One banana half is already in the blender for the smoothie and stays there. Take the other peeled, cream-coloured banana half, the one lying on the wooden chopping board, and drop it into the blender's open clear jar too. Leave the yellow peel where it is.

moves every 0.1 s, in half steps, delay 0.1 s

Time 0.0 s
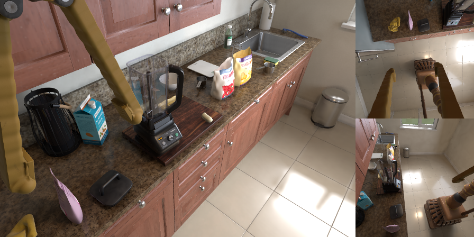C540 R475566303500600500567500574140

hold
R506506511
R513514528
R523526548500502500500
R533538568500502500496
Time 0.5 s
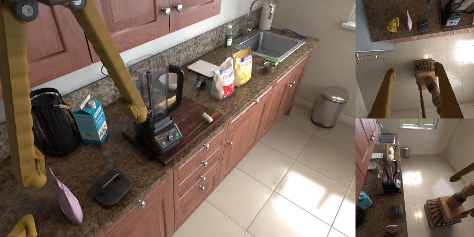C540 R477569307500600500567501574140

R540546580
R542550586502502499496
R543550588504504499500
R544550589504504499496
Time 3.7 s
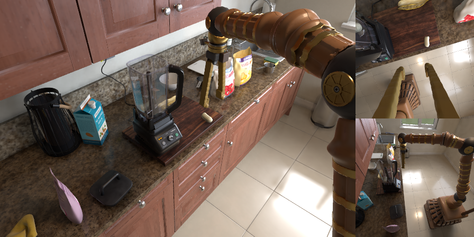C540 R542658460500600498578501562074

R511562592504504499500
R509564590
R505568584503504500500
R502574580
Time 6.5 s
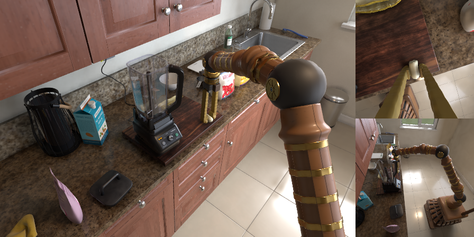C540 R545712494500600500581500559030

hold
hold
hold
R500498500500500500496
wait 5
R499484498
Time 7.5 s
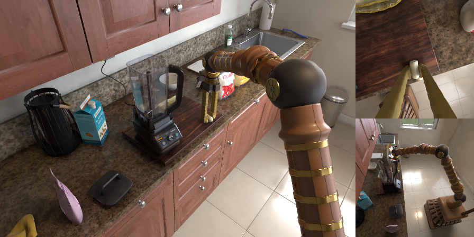C540 R545712494500600500581500559027

R495466496
R489448496
R485436494
R484422492
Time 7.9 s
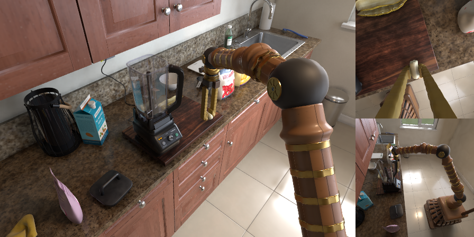C540 R543706494500600500581500559027

R480414490500498500500
R477412489
R476416488502498499500
R479428488
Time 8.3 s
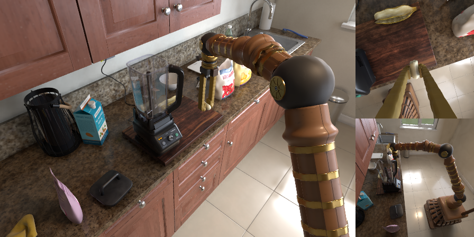C540 R539686491500600500580500559027

R483444490
R492470496
hold
hold
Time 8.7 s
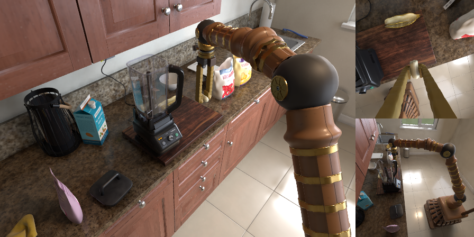C540 R536676490501600501580499560027

R492472496501498502500
R481442491
R472416486503498500500
R467406482
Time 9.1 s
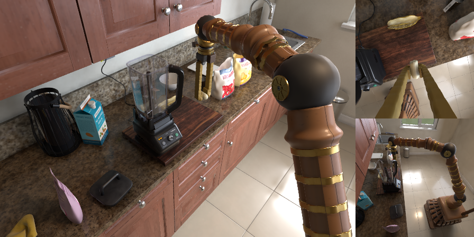C540 R534670489500600502580499561027

R463394480503496500500
R462396479
R462396479500496500500
R460398480500496500500
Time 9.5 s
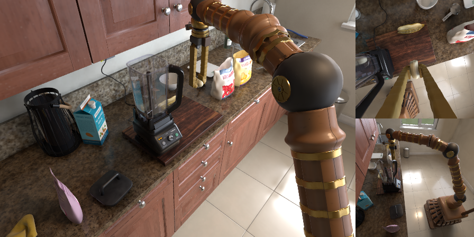C540 R525646484500600504578498562027

R459398481501496502500
R457400479503496500500
R455402476503496500500
R452404476503496500500
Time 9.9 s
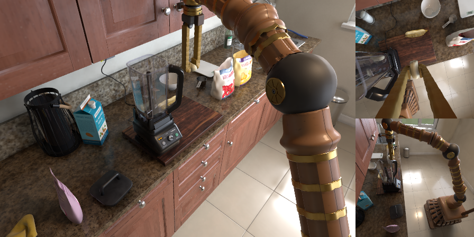C540 R516624480500600506576496565027

R450408473501496502500
R442414466500496500500
R435422459502496499500
R425436453503496500500
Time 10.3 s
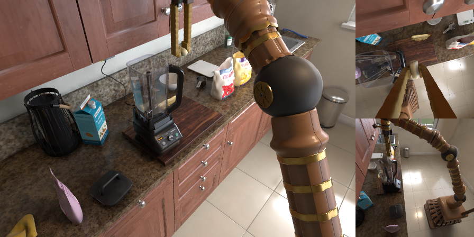C540 R507607474499600508575495566027

R424466452503496500500
R427498455501496502500
R441526464501496502500
R459538475502498503500
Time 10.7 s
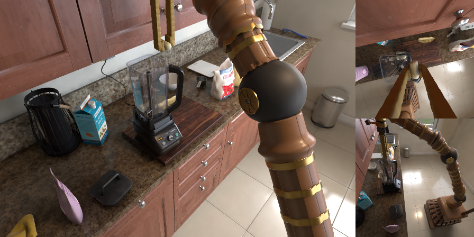C540 R489600464500599510572493569027

R474536485
R484526492
R494512495
R499504498
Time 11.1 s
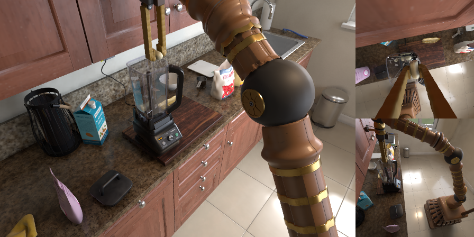C540 R484607461499599511572493569027

hold
hold
R495500496
R490500493500500500522
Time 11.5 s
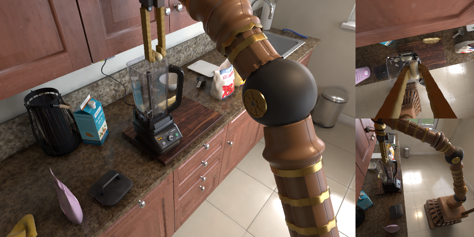C540 R484607460498599511572494569027

R492500493
hold
hold
R500498500
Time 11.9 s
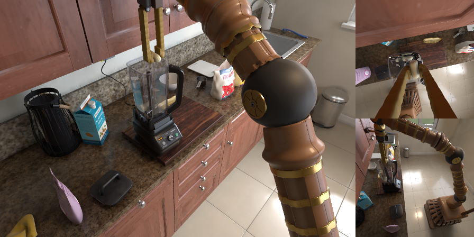C540 R483607459499599511572493569032

hold
hold
hold
R500496500500500500515
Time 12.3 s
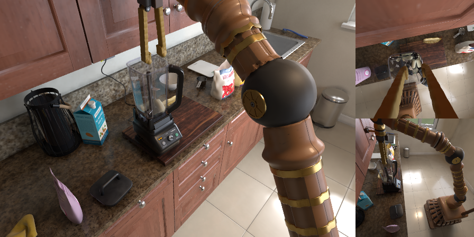C540 R483607459498599511572493569049

R500482497
R504464492500500500527
R514446475
R525438459500500500539
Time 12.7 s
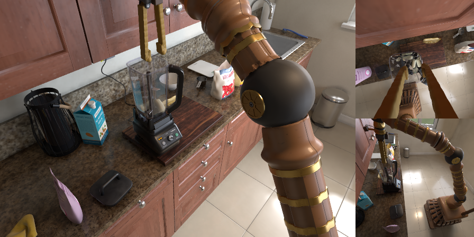C540 R483603459498599511572493569050

R531432445
R535436439499500498538
R531446447
R523462461
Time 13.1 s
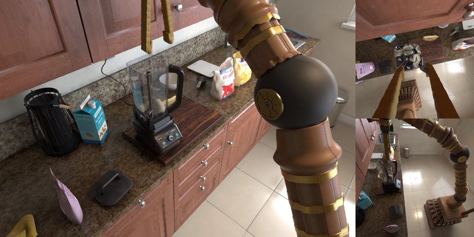C540 R489590448498599511572493569080

R513480478
hold
hold
R500500500500500500500
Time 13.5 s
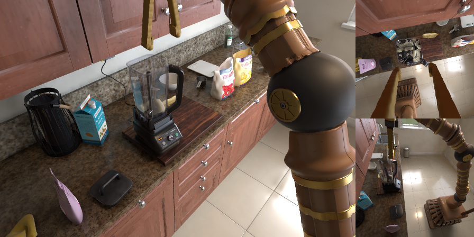C540 R492585443499599511572493569100

R500500500
hold
hold
hold
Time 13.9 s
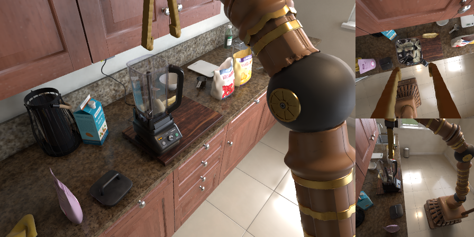C540 R492585443499599511572493569100

hold
hold
hold
hold
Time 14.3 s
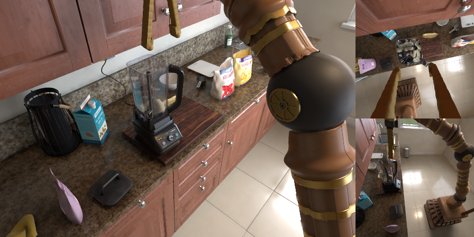C540 R492585443499599511572493569100

hold
hold
hold
hold
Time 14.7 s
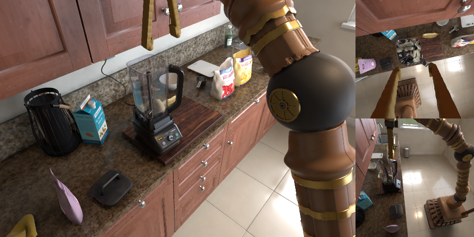C540 R492585443499599511572493569100

done
